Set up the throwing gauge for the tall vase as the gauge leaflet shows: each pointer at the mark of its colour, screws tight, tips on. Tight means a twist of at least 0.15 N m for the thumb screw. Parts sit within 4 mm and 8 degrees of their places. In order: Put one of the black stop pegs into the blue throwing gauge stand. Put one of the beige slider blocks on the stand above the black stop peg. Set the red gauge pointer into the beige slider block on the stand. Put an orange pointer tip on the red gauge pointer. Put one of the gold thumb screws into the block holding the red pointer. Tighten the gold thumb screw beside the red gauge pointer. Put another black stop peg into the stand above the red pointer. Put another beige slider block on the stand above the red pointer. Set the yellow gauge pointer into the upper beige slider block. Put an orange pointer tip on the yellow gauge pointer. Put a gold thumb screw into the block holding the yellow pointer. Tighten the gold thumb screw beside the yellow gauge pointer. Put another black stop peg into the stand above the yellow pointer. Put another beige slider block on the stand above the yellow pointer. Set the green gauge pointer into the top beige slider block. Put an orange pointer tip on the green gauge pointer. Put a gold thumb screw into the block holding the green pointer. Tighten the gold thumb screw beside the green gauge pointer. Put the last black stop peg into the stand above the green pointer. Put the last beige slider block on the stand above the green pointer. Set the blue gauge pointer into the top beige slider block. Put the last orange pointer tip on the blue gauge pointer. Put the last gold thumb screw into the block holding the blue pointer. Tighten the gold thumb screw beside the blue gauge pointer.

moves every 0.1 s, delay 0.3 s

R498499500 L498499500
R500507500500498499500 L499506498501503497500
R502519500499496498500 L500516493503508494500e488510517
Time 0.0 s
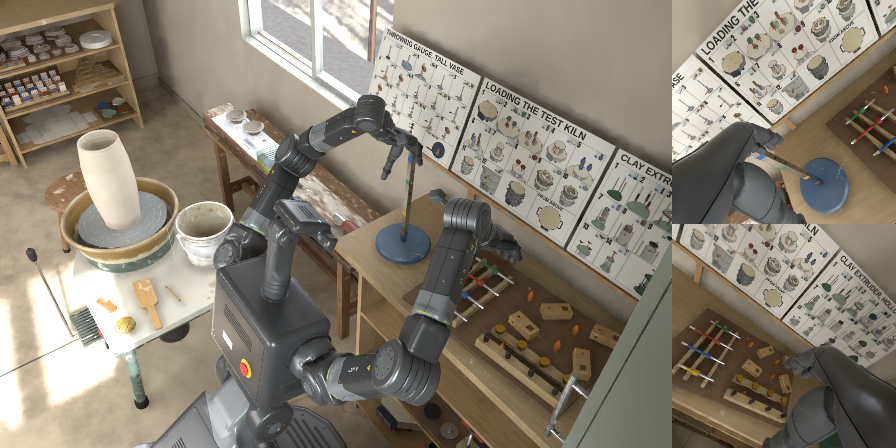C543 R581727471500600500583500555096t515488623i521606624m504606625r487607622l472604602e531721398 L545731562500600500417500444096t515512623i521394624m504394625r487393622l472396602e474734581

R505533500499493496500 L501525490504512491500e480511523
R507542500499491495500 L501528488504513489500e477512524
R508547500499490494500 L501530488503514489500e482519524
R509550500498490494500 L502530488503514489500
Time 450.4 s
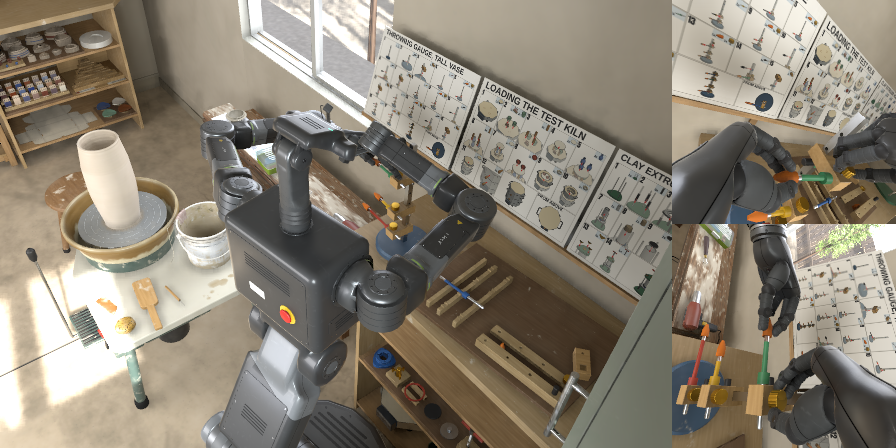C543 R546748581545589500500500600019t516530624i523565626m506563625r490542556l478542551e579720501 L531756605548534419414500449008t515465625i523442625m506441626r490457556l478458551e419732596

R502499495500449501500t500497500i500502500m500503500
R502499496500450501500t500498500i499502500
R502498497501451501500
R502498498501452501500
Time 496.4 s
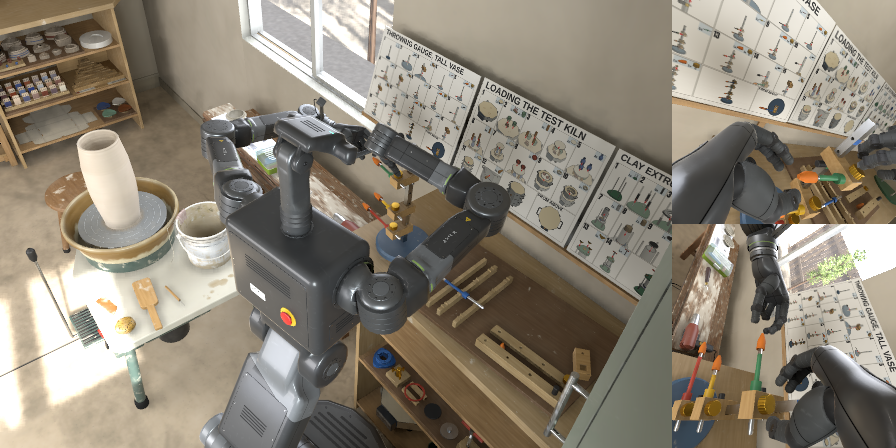C543 R543743580541590514488490599036t514521624i524572625m506572625r490540566l479539559e584710494 L526756614548534419414500449029t515475624i524432625m506431625r490460565l479461559e419732596

R492488475496498503500e505491492 L509521510502505502500t500516500i500484500m500484500
R492494464494498504500e509495488 L522528507503506502500t500513500i500487500m500487500
R494502458493499505500e512498485 L534527502503507502500
R497509458493499505500e513504485 L543521499503507503500
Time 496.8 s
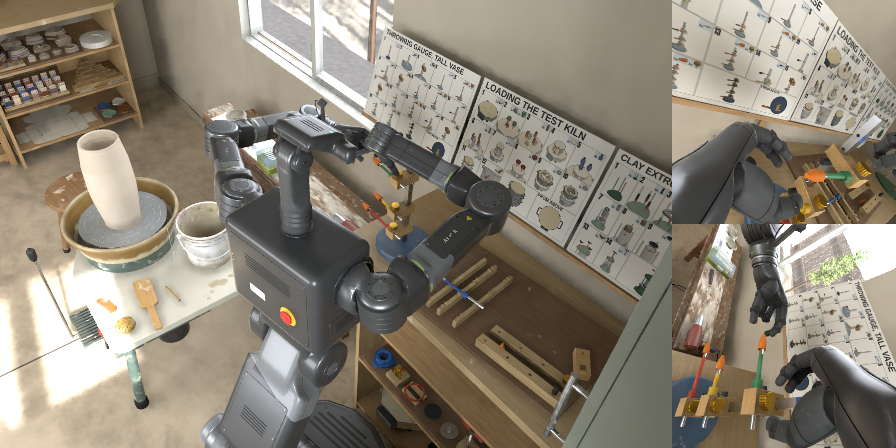C543 R542741578540591513488491599036t514521624i524572625m506572625r490540566l479539559e584708494 L526758615546535419413500451040t515480624i524426625m506426625r490460566l479461560e421732597

R498513463493499505500 L546510495502506503500
R499513470494499504500 L545500490502506503500
R499509480496499502500 L537492486502505502500
R499504490 L527488485501504501500
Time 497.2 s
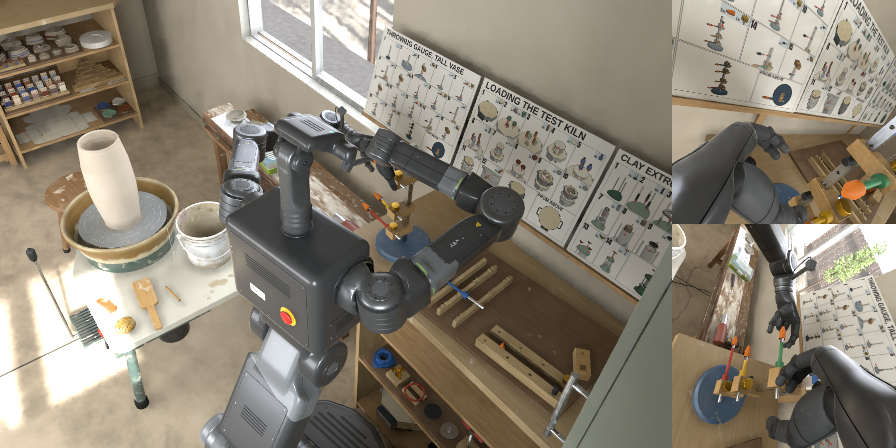C543 R539742563534594507486498599036t514521624i524572625m506572625r490540566l479539559e589707487 L538769617537540416409499459065t515493624i524413625m506413625r490460566l479461560e440737599

R498500496499500500500 L516489488
L507494494500501500500
R500499499
hold
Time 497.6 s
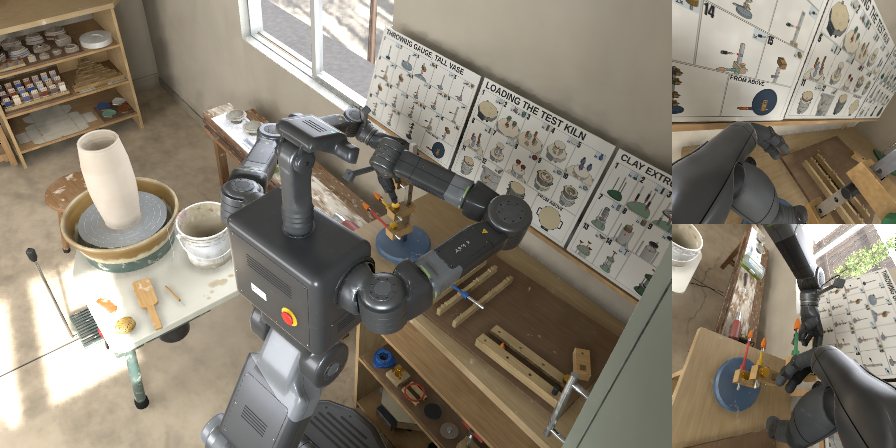C543 R538746554530595502484503599036t514521624i524572625m506572625r490540566l479539559e592710484 L555767612529542414406497467066t515493624i524413625m506413625r490460566l479461560e457736599

hold
hold
hold
R499500498 L499500498
